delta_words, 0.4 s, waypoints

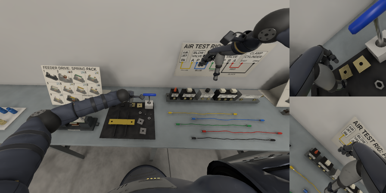R 301 262 399, 0 100 0, -18 0 98, 96, tips 15 -12 123, 21 106 124, 4 106 125, -13 107 122, -28 104 102. L -96 567 450, 0 100 4, -6 4 -100, 32, tips 15 -14 125, 15 -79 125, 6 -43 74, -10 -40 66, -21 -39 59. Base. Camera 620, 0 75 66, 100 0 0

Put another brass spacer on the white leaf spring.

R right 0t500500500 L down 31 away 1 open 1t500500500i500500500m500500500r500500500l499500500 B500500500
